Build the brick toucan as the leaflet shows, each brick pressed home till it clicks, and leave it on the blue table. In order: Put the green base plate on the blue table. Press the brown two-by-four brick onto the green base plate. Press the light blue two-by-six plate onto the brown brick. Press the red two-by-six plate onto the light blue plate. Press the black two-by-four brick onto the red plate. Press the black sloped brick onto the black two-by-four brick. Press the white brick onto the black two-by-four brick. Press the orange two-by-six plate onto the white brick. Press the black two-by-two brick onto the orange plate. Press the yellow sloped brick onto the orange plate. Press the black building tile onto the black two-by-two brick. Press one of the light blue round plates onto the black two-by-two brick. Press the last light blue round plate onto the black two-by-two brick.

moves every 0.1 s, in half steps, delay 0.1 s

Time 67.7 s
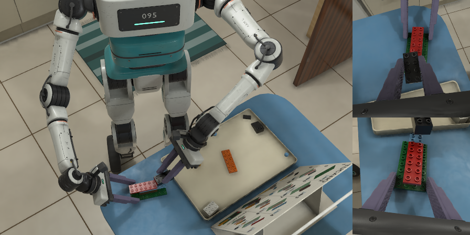C555 R473865423571568517524500403063e405805482 L495846428447581475458500591030e581763495

L438508489498530499500
L446512491500520500500
L462514492
L480512495
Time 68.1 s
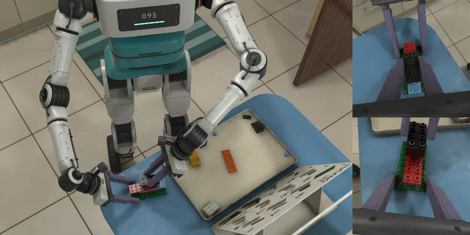C555 R473865423571568517524500403063e405805482 L482848426443581486475500597030e567771490

L495506497498500499500
hold
hold
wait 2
L502506496502500501500
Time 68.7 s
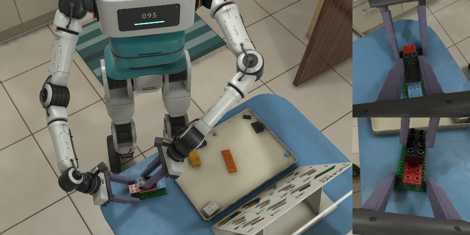C555 R473865423571568517524500403063e405805482 L482849425443581485476501597030e567771490

L504512497
L503514499
L502512501
L499510497
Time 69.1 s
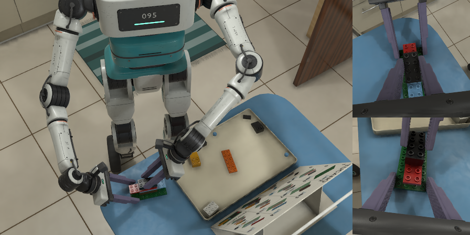C555 R473865423571568517524500403063e405805482 L482851425443581486476500597030e566773490

L496508494
L502508496
L504506496
L500508500
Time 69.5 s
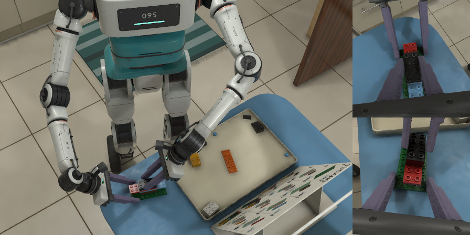C555 R473865423571568517524500403063e405805482 L482851425443581486476500597030e565773490

L496508503
L499508502
L502510501
L502516501503502499500
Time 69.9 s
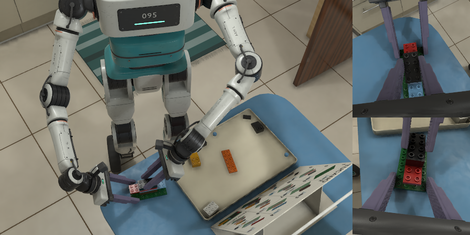C555 R473865423571568517524500403063e405805482 L482851425443581485476500597030e566773490

L503522504
L504530506502500496500
L504536509
L506540510504502496500
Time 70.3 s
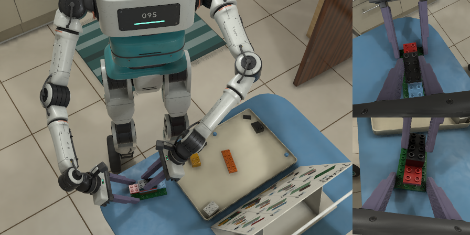C555 R473865423571568517524500403063e405805482 L482852425442581486476500597030e566774490

L507542513505502494500
L507544513
hold
hold
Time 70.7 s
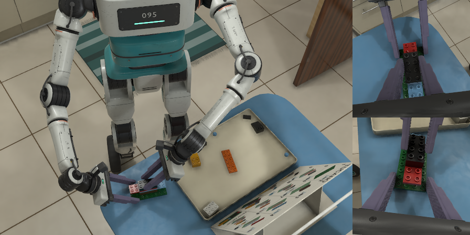C555 R473865423571568517524500403063e405805482 L482852425442580485476501597030e566774490

hold
L504522506504502496500
L502504501504500497515
L500500500503500499514
hold
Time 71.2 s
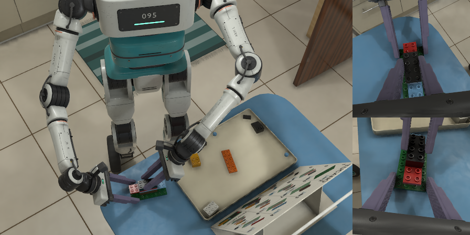C555 R473865423571568517524500403063e405805482 L482852425442580485476500597030e566774490

hold
L501498498
hold
hold
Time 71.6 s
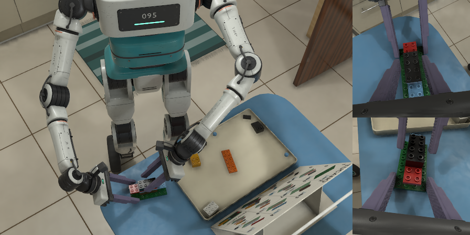C555 R473865423571568517524500403063e405805482 L482852425443581486476500597044e566774490

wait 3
L502500501
L512490504
L526480506
L550474516501502498500
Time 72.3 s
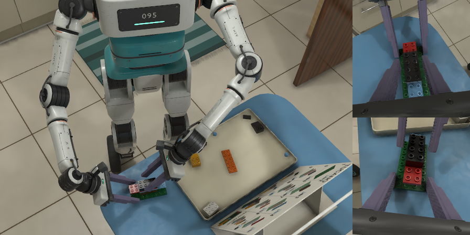C555 R473865423571568517524500403063e405805482 L483851425443581486476499597044e567773490

L569472528501508498500e563470525
L581482539500518496500
L583492544502528492500
L579500547503532490500
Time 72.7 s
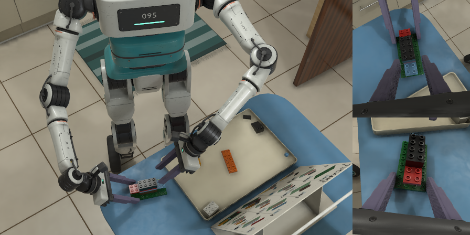C555 R473865423571568517524500403063e405805482 L497845431444582489482501598044e579768495

L578504546501534489500
L576508545501536489500
L575508547502536487500
L575508547499536488500
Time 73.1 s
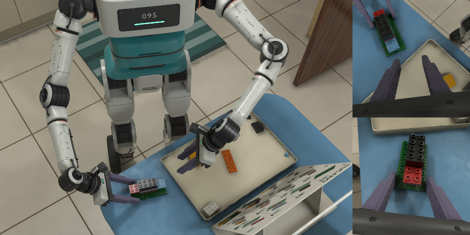C555 R473865423571568517524500403063e405805482 L514846441449586503507501600044e587767500

L578508546499536488500
L578508544499534488500
L576508545496534489500e527484523
L576508545496534489500
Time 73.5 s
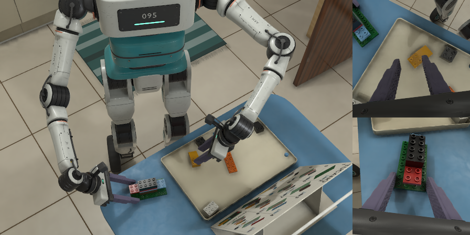C555 R473865423571568517524500403063e405805482 L531847451459590514533500594044e593765505

L578508546496534489500
L578508546496536491500
L578508546496536491500
L578508544494534490500
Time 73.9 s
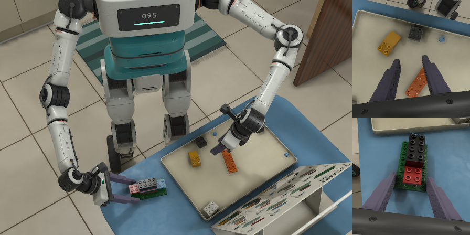C555 R473865423571568517524500403063e405805482 L548849462471594520557501582044e600763512

L578506544493534492500
L578506544493534492500
L578508544493534492500e527486545
Re503504504 L578508544493534492500
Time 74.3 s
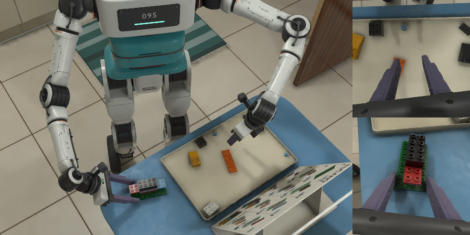C555 R473865423571568517524500403063e405805482 L566850472482596520577501564044e607761522

L578506544492534494500
L578506544493530496500
L576506541495522497500
L559506534497514496500
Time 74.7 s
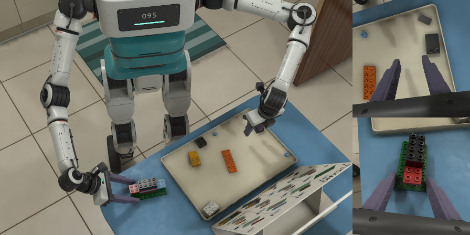C555 R473865423571568517524500403063e405806482 L585852483491598517591501542044e614759539

L538504522
L520502510
hold
L500500500500500500500
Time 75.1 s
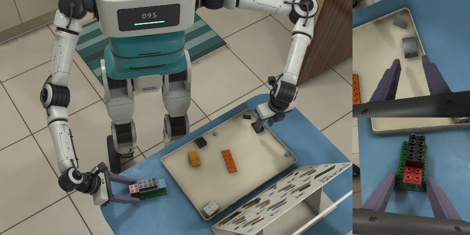C555 R473865423571568517524500403063e405806482 L593853487493598516593500537044e616759543

hold
L500502500
L496508507500498500500
L491516518
L485526526500498500500
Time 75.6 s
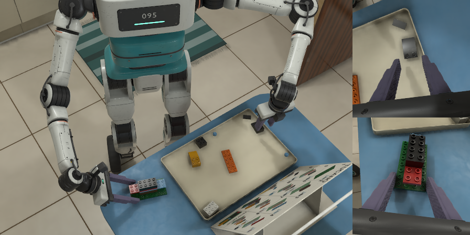C555 R473865423571568517524500403063e405806482 L592854488493598516592500538044e616760545

L486532527500496500500
L492530516
L497524505500500500460
L500514500500500500460
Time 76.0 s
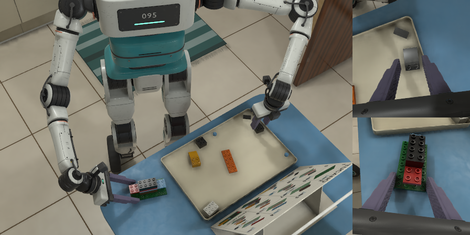C555 R473865423571568517524500403063e405806482 L590859493493598516592500540044e616761546

L499504502500500500460
L499500502500500500466
hold
hold
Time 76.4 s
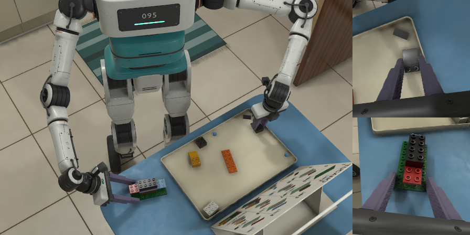C555 R473865423571568517524500403063e405806482 L590861493493598516592500540031e616761546

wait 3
L499484497
L494466495499500502500
L468456479499496502500e498484486
L440456463500490500500
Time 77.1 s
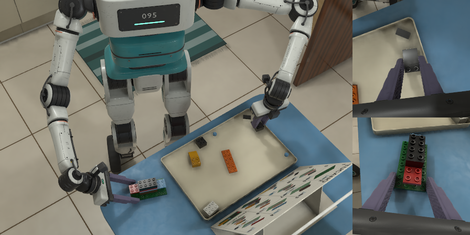C555 R473865423571568517524500403063e405806482 L588856492492599515592501540031e616761547

L422466451503480499500
L411480446502470501500
L407488444500464500500
L407490444499462502500
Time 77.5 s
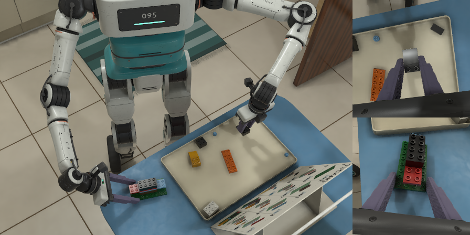C555 R473865423571568517524500403063e405806482 L571849481491598515583500556031e613759535

L409490445499462502500e466498431
L411490441499462502500e461494431
L409490440499464502500
L408490442500462500500
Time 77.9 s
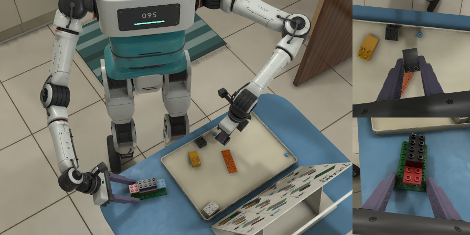C555 R473865423571568517524500403063e405805482 L551847469486598512564500577031e605758519

L410490443500462500500
L410492443497462501500
L411492441497462501500
L411490441500462500500
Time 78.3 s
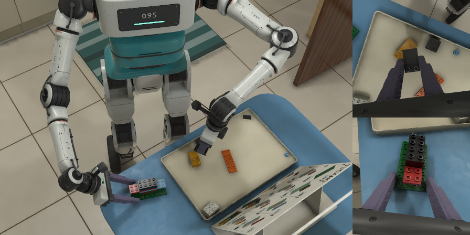C555 R473865423571568517524500403063e405806482 L530845456484598507539500592031e594759505

L411490441499462502500e431492450
L411490441497462501500e429494455
L414490440498464499500e422500458
L413492442498464499500e418500463
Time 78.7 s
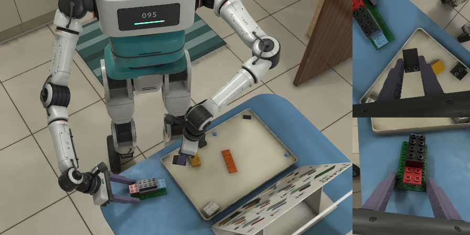C555 R473865423571568517524500403063e405805482 L511843443482598502511499599031e578759493

L413492442497462501500
L413494442497464501500
L414498443500470500500
L418502449498478499500
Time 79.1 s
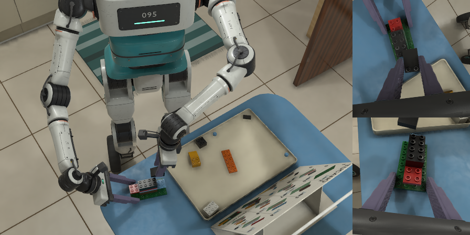C555 R473865423571568517524500403063e406805482 L491841431483598498484499599031e557760485

L437510466497488501500
L461516480
L483512489497498501500
hold
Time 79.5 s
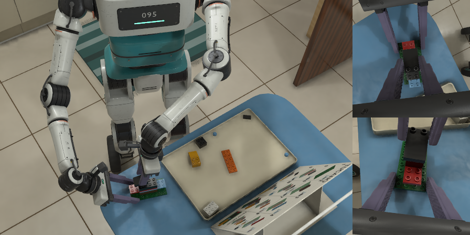C555 R473865423571568517524500403063e406805482 L479843425482598496476499597031e539763484

hold
hold
hold
hold
L504510497501500498500
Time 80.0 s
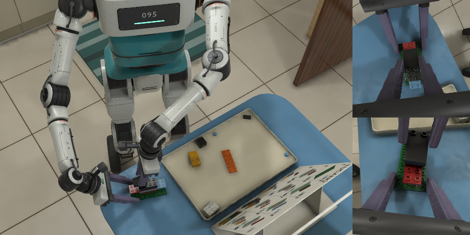C555 R473865423571568517524500403063e406805482 L479844425482598495475500597031e538763484

L504518496
L504520500
L504514502
L498508499
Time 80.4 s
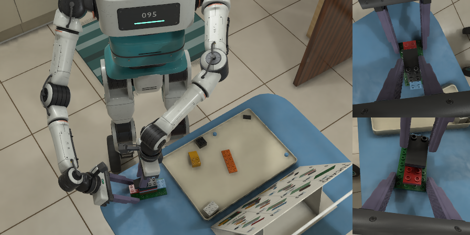C555 R473865423571568517524500403063e406805482 L479846424483599496476500597031e537765484

L496510494
L501510494
L504506496
L502506501
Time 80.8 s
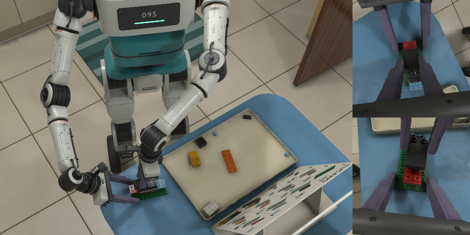C555 R474865423571568517524500403063e406805482 L479847424483599497475499597031e536766484

L496508503
L499508502
L500510500
L502514501
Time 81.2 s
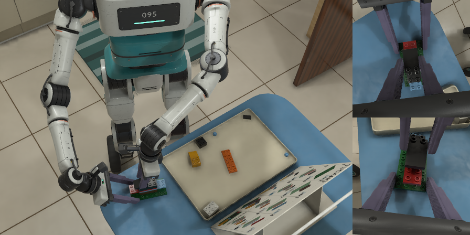C555 R474865423571568517524500403063e406805482 L479847424483598495475500597031e537765484

L502518501
L503520504501500498500
L503524504
L503526504
